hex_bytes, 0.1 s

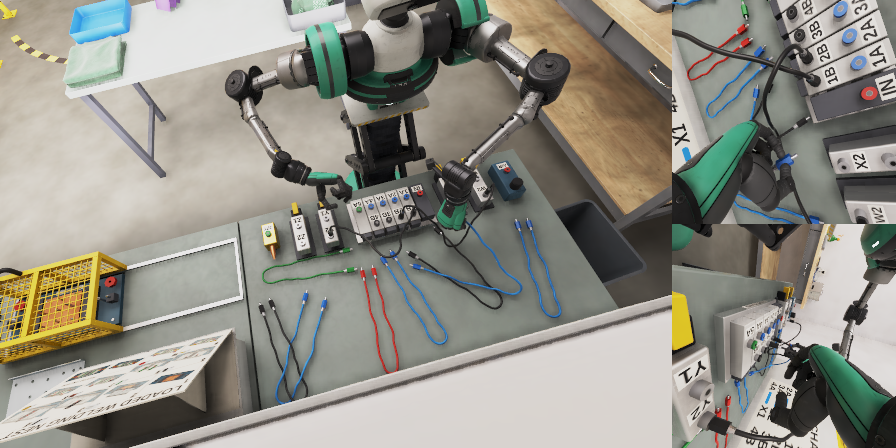R -60 850 493, 44 46 -77, 87 0 50, 11, tips 18 29 106, 17 65 107, 7 43 74, -10 40 66, -21 39 59. L 291 879 456, 63 75 22, 57 -63 53, 2, tips 18 -35 107, 18 -59 108, 6 -45 63, -10 -43 56, -22 -42 51. Base. Camera 992, -8 89 45, 100 9 0

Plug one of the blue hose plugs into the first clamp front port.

800800800800800800E2E8008008008008008008008008008008008008008008007FD80F7F27A779475DFF3800800800800800800800800800800800800800800800800800800
